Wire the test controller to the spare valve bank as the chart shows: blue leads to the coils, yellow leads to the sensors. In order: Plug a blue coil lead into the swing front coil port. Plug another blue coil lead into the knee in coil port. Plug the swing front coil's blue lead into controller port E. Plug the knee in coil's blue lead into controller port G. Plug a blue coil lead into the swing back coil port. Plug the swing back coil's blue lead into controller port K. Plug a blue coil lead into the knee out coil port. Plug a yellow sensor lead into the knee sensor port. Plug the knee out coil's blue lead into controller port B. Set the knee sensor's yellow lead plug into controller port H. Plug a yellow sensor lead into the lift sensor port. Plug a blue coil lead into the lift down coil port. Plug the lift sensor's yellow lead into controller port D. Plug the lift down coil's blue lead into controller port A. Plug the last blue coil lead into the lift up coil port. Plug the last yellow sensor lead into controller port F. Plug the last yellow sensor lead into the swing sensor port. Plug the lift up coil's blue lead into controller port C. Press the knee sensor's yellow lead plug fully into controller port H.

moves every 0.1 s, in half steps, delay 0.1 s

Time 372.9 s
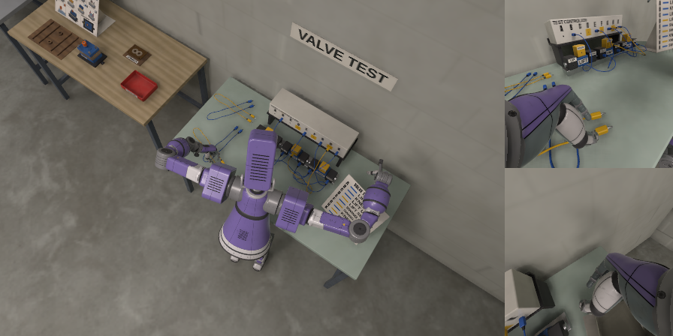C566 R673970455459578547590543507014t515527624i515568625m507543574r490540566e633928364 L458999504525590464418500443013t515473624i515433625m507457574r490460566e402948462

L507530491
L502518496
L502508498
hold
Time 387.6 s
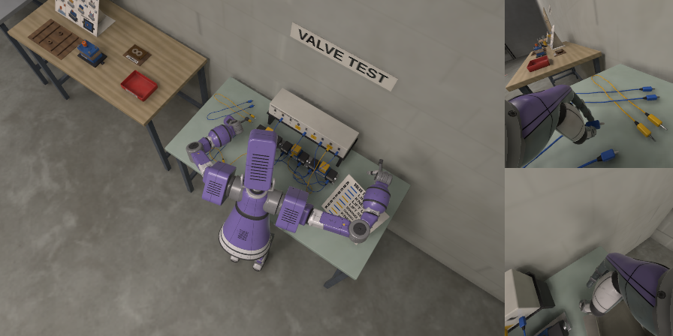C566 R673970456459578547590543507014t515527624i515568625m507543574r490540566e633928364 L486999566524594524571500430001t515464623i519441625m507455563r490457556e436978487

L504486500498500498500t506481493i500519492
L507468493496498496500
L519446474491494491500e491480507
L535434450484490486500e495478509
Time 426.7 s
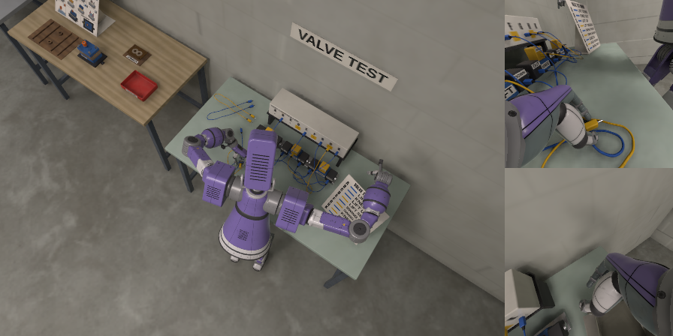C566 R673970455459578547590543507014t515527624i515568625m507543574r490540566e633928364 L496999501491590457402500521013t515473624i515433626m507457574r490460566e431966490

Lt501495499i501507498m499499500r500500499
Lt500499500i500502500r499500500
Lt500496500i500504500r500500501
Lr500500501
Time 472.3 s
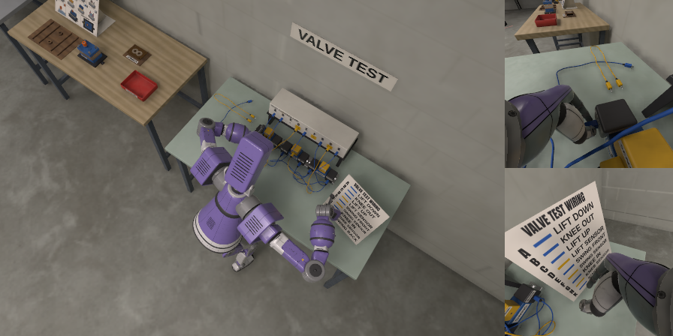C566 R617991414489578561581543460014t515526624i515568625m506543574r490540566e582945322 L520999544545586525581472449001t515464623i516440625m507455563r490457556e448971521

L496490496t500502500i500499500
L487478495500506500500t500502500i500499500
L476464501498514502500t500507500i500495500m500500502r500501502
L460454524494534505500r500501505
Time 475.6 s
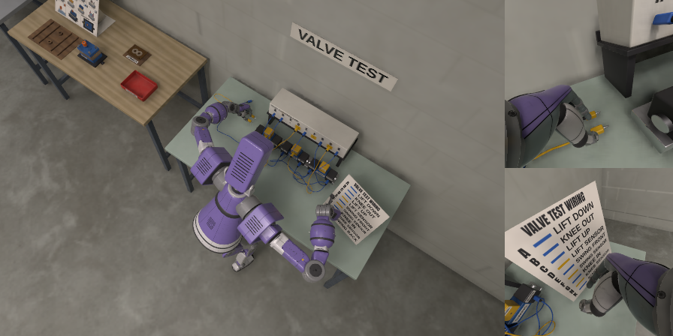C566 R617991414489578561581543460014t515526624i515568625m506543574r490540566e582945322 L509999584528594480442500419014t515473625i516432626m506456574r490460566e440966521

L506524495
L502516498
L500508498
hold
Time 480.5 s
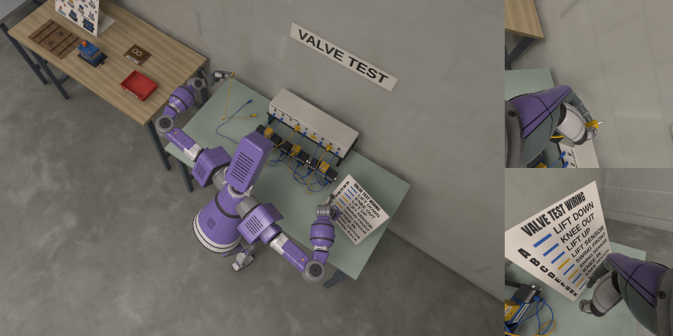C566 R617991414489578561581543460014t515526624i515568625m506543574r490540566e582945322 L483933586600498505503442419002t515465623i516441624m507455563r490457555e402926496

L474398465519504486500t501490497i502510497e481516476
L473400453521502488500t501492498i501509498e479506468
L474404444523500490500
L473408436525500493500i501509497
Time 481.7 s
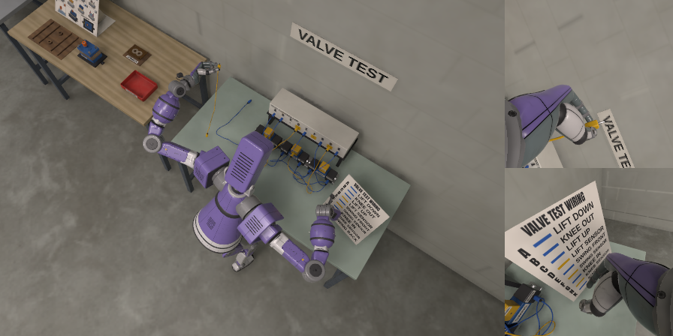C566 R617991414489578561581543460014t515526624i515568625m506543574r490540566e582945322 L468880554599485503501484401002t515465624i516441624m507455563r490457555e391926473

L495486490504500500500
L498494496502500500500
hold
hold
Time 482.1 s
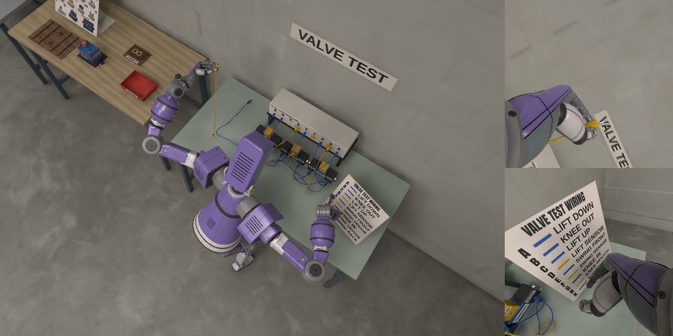C566 R617991414489578561581543460014t515526624i515568625m506543574r490540566e582945322 L467876551599486503501488401002t515465624i516441624m507455563r490457555e391926472

hold
hold
hold
hold
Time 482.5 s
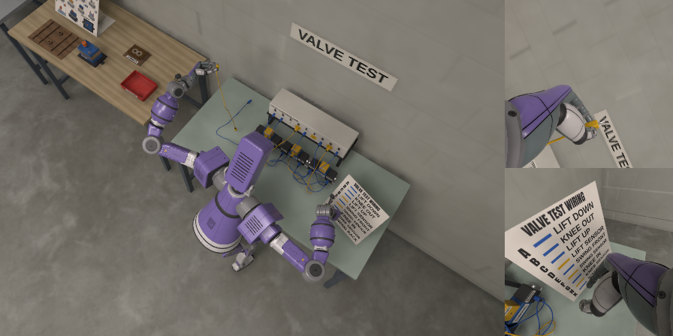C566 R617991414489578561581543460014t515526624i515568625m506543574r490540566e582945322 L467876551599486503501488401002t515465624i516441624m507455563r490457555e391926472

hold
hold
hold
hold
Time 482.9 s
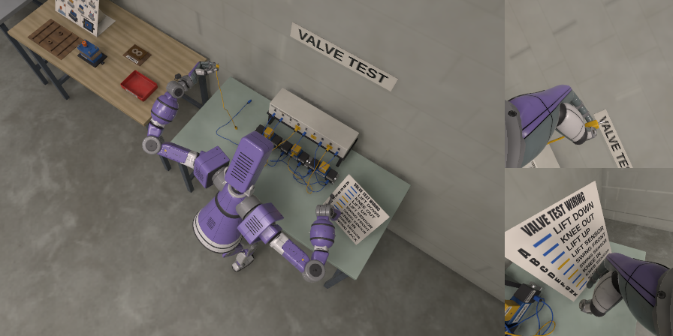C566 R617991414489578561581543460014t515526624i515568625m506543574r490540566e582945322 L467876551599486503501488401002t515465624i516441624m507455563r490457555e391926472

Lt502490497i501509497
hold
hold
hold
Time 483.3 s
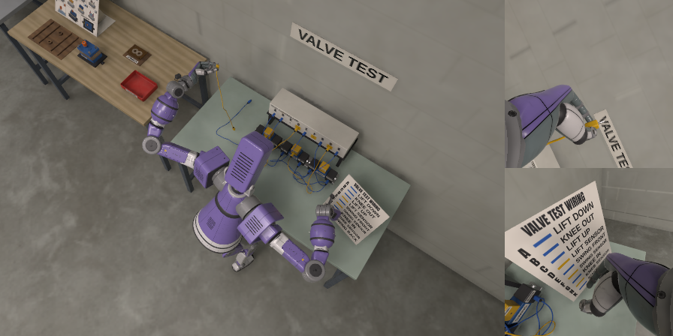C566 R617991414489578561581543460014t515526624i515568625m506543574r490540566e582945322 L467876551599486503501488401002t516465624i516441624m507455563r490457555e391926472

hold
hold
hold
hold
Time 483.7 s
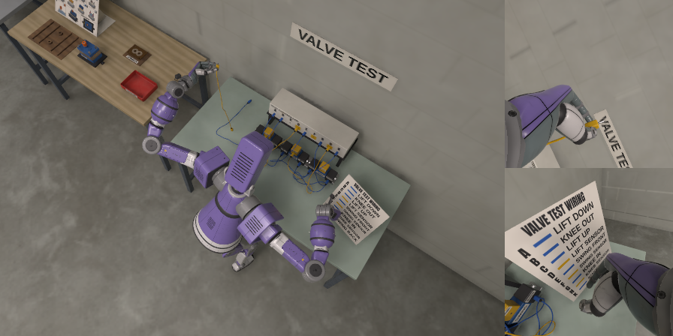C566 R617991414489578561581543460014t515526624i515568625m506543574r490540566e582945322 L467876551599486503501488401002t516465624i516441624m507455563r490457555e391926472

hold
hold
hold
hold
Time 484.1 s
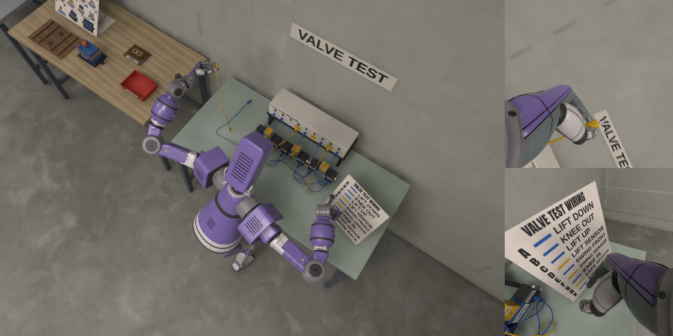C566 R617991414489578561581543460014t515526624i515568625m506543574r490540566e582945322 L467876551599486503501488401002t516465624i516441624m507455563r490457555e391926472

hold
hold
hold
hold
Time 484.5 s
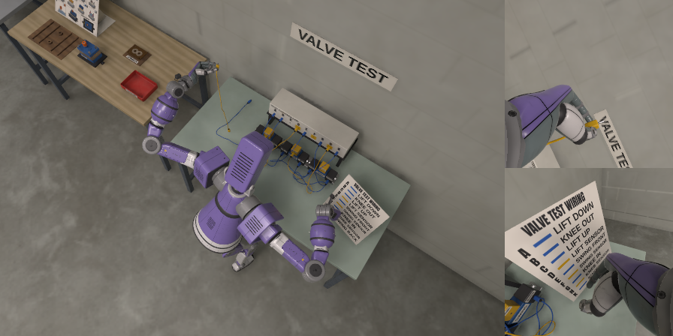C566 R617991414489578561581543460014t515526624i515568625m506543574r490540566e582945322 L467876551599486503501488401002t516465624i516441624m507455563r490457555e391926472

hold
hold
hold
hold
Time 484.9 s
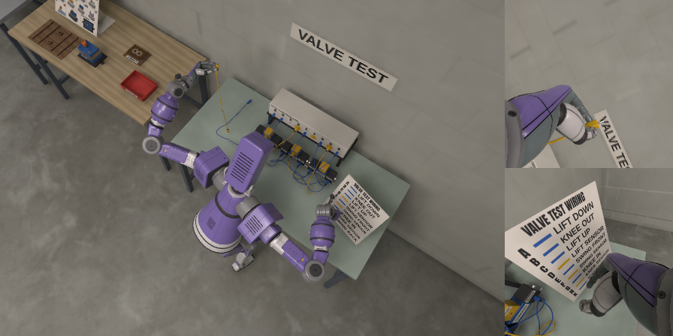C566 R617991414489578561581543460014t515526624i515568625m506543574r490540566e582945322 L467876551599486503501488401002t516465624i516441624m507455563r490457555e391926472

hold
hold
hold
hold
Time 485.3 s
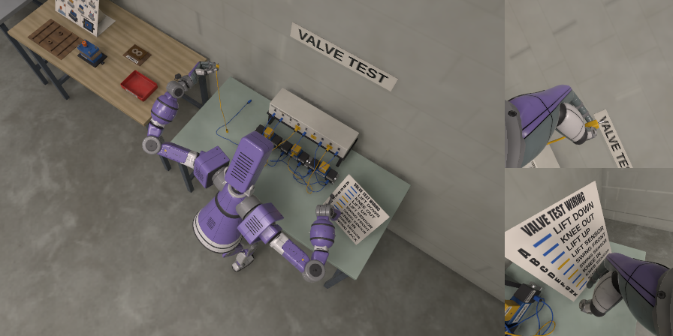C566 R617991414489578561581543460014t515526624i515568625m506543574r490540566e582945322 L467876551599486503501488401002t516465624i516441624m507455563r490457555e391926472

hold
hold
hold
hold
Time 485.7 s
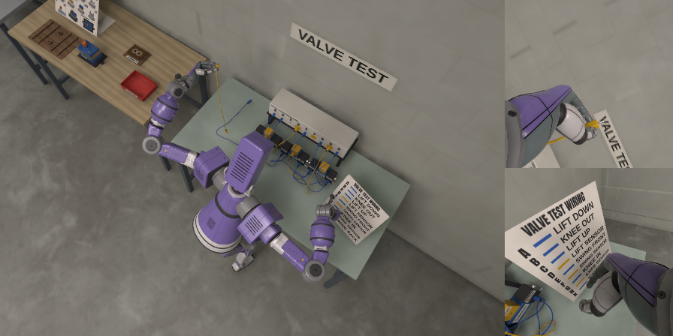C566 R617991414489578561581543460014t515526624i515568625m506543574r490540566e582945322 L467876551599486503501488401002t516465624i516441624m507455563r490457555e391926472

hold
hold
hold
hold
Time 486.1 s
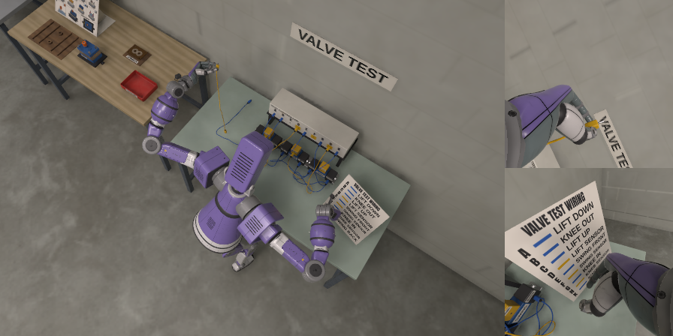C566 R617991414489578561581543460014t515526624i515568625m506543574r490540566e582945322 L467876551599486503501488401002t516465624i516441624m507455563r490457555e391926472

hold
hold
hold
hold
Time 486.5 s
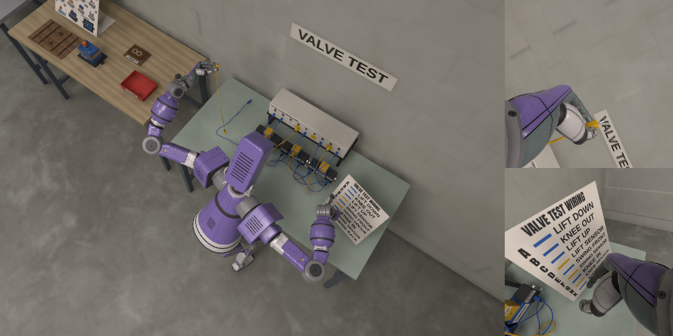C566 R617991414489578561581543460014t515526624i515568625m506543574r490540566e582945322 L467876551599486503501488401002t516465624i516441624m507455563r490457555e391926472

hold
hold
hold
hold
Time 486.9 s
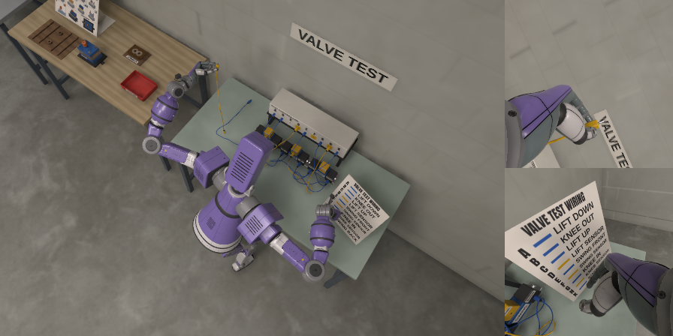C566 R617991414489578561581543460014t515526624i515568625m506543574r490540566e582945322 L467876551599486503501488401002t516465624i516441624m507455563r490457555e391926472

hold
hold
hold
hold
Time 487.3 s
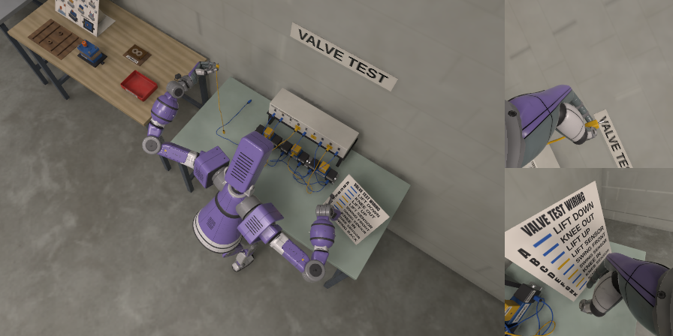C566 R617991414489578561581543460014t515526624i515568625m506543574r490540566e582945322 L467876551599486503501488401002t516465624i516441624m507455563r490457555e391926472

hold
hold
hold
hold
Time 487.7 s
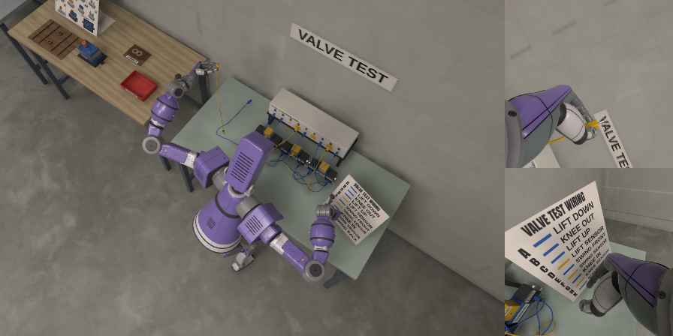C566 R617991414489578561581543460014t515526624i515568625m506543574r490540566e582945322 L467876551599486503501488401002t516465624i516441624m507455563r490457555e391926472

hold
hold
hold
hold
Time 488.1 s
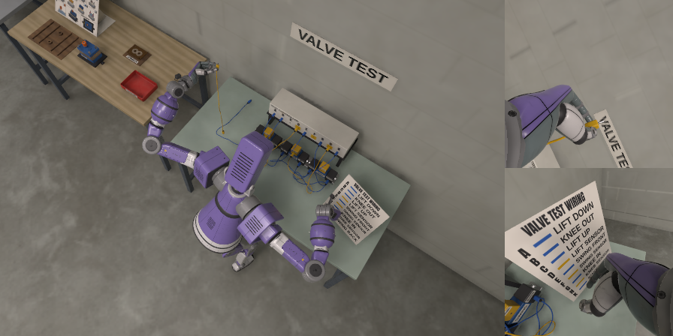C566 R617991414489578561581543460014t515526624i515568625m506543574r490540566e582945322 L467876551599486503501488401002t516465624i516441624m507455563r490457555e391926472

hold
hold
B500499500
B499495501
L500498500 B498488501
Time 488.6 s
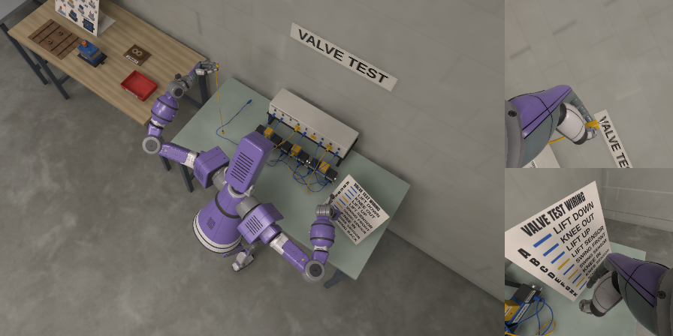C566 R617991414489578561581543460014t515526624i515568625m506543574r490540566e582945322 L467876551599485503501488401002t516465624i516441624m507455563r490457555e391926472

B498481501
B497475502
B496471503
B496468503
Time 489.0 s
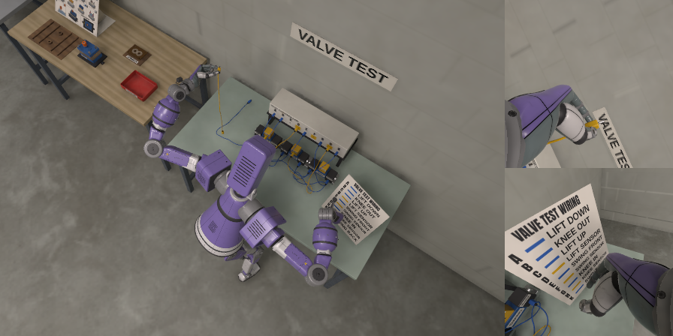C566 R621991409489578561581543461014t515526624i515568625m506543574r490540566e586945316 L470876545599485503501488401002t516465624i516441624m507455563r490457555e394926466

B496465502
B495464502
B495465502
B495465503
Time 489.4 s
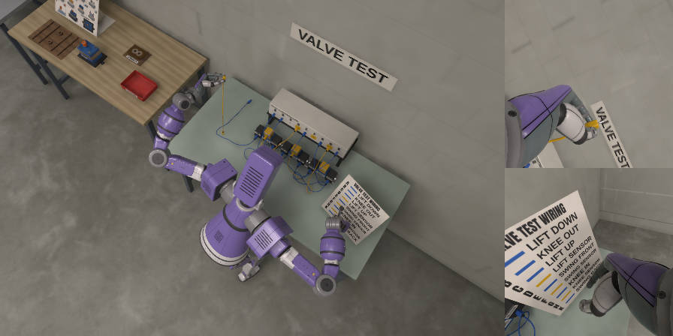C566 R629991398488578561582543461014t515526624i515568625m506543574r490540566e594945305 L477876533599486504502488401002t516465624i516441624m507455563r490457555e401926453

B496468503
B497472502
B497478501
B498483501
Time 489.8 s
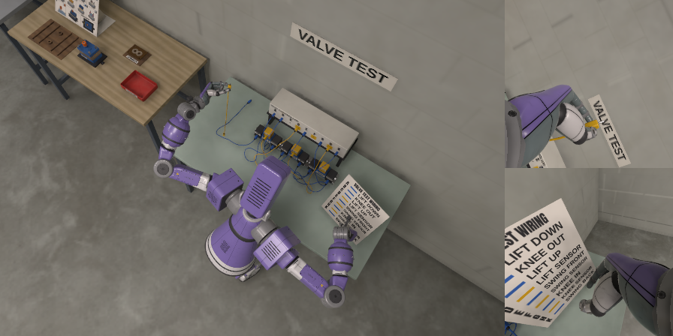C566 R636991387488578561582543462014t515526624i515568625m506543574r490540566e602945294 L483876521599486504503488401002t516465624i516441624m507455563r490457555e408926440

B498489501
hold
hold
hold
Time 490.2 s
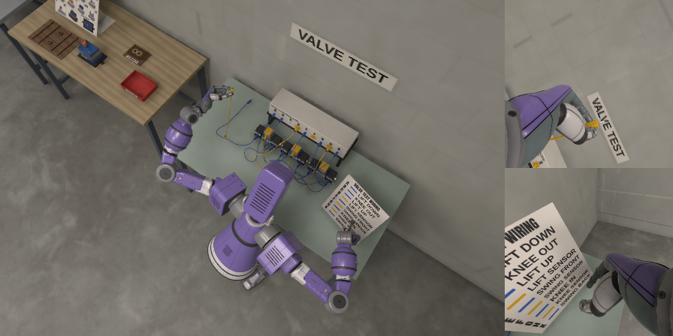C566 R639991382487578561582543462014t515526624i515568625m506543574r490540566e605945290 L486876516599486505503488401002t516465624i516441624m507455563r490457555e411926436

hold
hold
hold
hold
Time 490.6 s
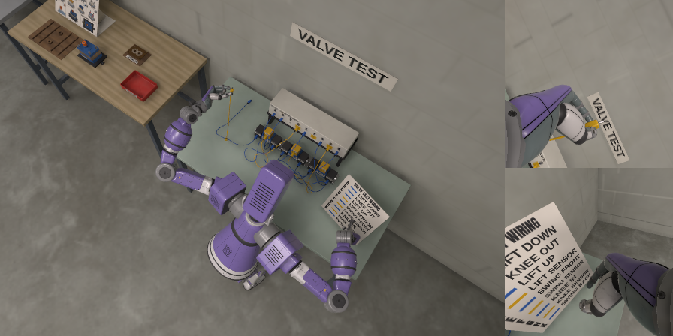C566 R638991383488578561582543462014t515526624i515568625m506543574r490540566e605945290 L485876517599486505503488401002t516465624i516441624m507455563r490457555e410926436

hold
hold
hold
hold
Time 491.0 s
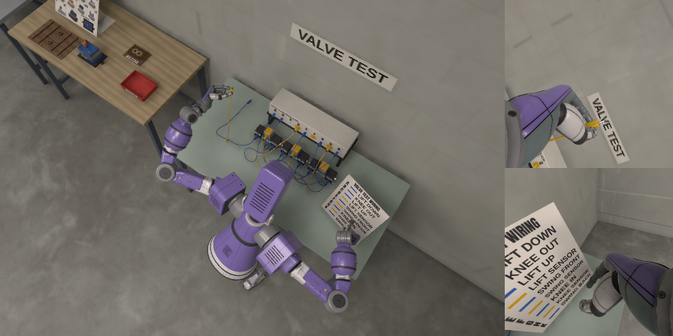C566 R638991383488578561582543462014t515526624i515568625m506543574r490540566e605945290 L485876517599486505503488401002t516465624i516441624m507455563r490457555e410926436

hold
hold
hold
hold
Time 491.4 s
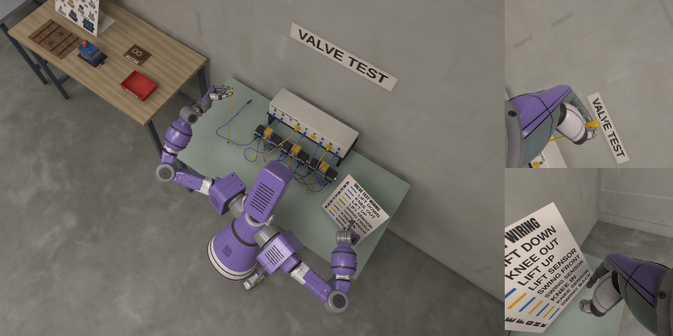C566 R638991383488578561582543462014t515526624i515568625m506543574r490540566e605945290 L485876517599486505503488401002t516465624i516441624m507455563r490457555e410926436

hold
hold
hold
hold
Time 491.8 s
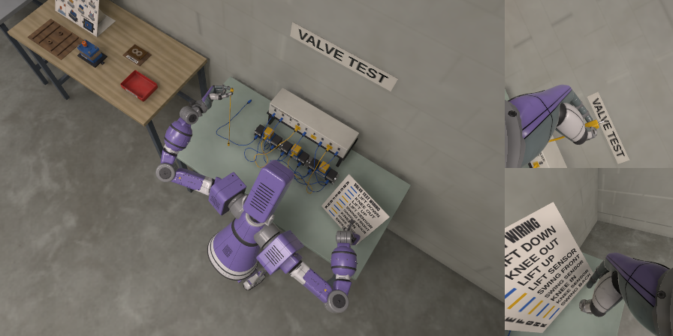C566 R638991383488578561582543462014t515526624i515568625m506543574r490540566e605945290 L485876517599486505503488401002t516465624i516441624m507455563r490457555e410926436

hold
hold
hold
hold
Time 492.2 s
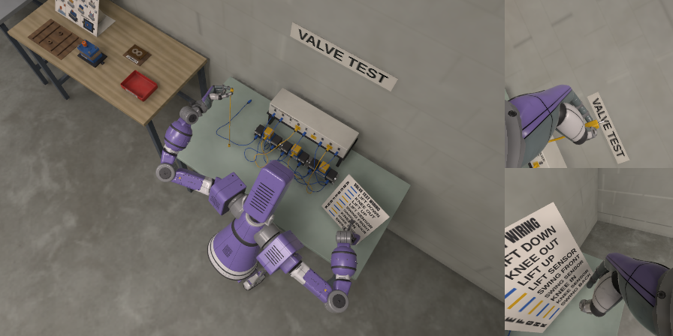C566 R638991383488578561582543462014t515526624i515568625m506543574r490540566e605945290 L485876517599486505503488401002t516465624i516441624m507455563r490457555e410926436

hold
hold
hold
hold
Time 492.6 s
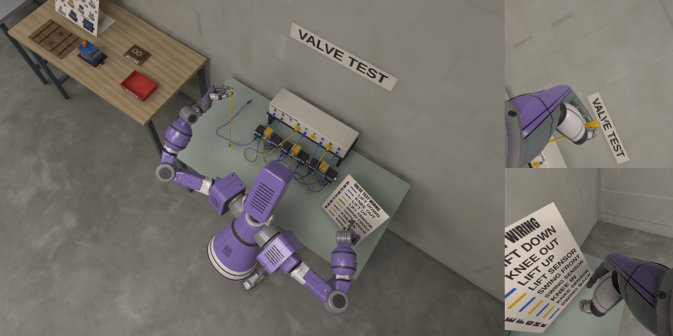C566 R638991383488578561582543462014t515526624i515568625m506543574r490540566e605945290 L485876517599486505503488401002t516465624i516441624m507455563r490457555e410926436

hold
hold
hold
hold
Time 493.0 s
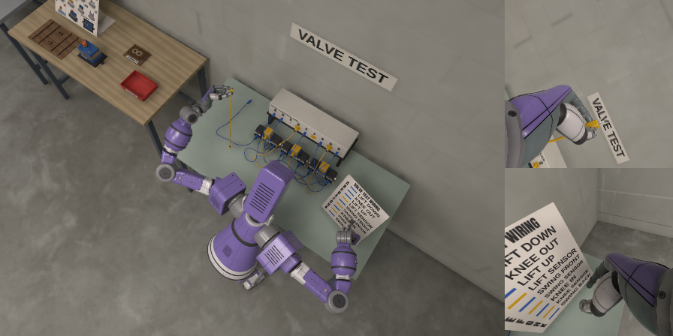C566 R638991383488578561582543462014t515526624i515568625m506543574r490540566e605945290 L485876517599486505503488401002t516465624i516441624m507455563r490457555e410926436

hold
hold
hold
hold
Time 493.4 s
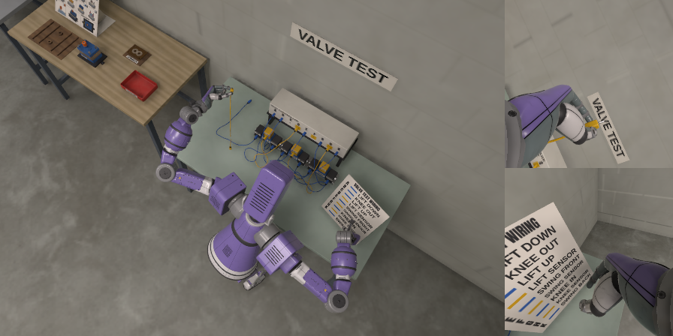C566 R638991383488578561582543462014t515526624i515568625m506543574r490540566e605945290 L485876517599486505503488401002t516465624i516441624m507455563r490457555e410926436

hold
hold
hold
hold
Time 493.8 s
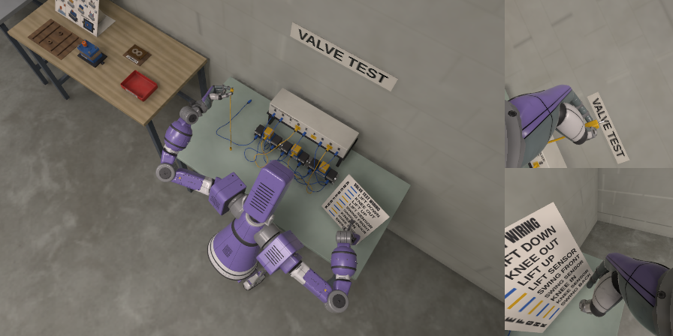C566 R638991383488578561582543462014t515526624i515568625m506543574r490540566e605945290 L485876517599486505503488401002t516465624i516441624m507455563r490457555e410926436

hold
hold
hold
hold
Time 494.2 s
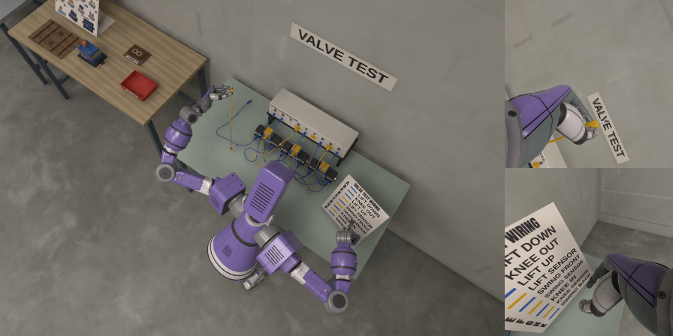C566 R638991383488578561582543462014t515526624i515568625m506543574r490540566e605945290 L485876517599486505503488401002t516465624i516441624m507455563r490457555e410926436

hold
hold
hold
hold
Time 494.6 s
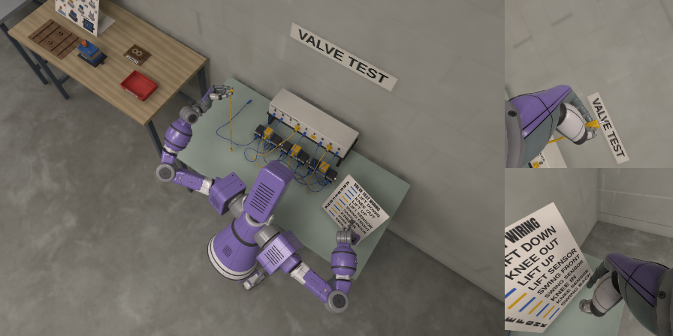C566 R638991383488578561582543462014t515526624i515568625m506543574r490540566e605945290 L485876517599486505503488401002t516465624i516441624m507455563r490457555e410926436

hold
hold
hold
hold
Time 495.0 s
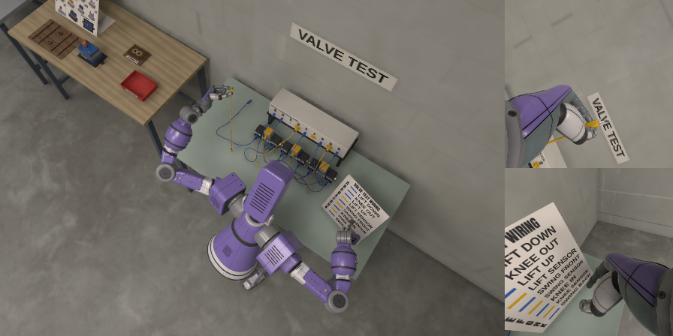C566 R638991383488578561582543462014t515526624i515568625m506543574r490540566e605945290 L485876517599486505503488401002t516465624i516441624m507455563r490457555e410926436

hold
hold
hold
hold
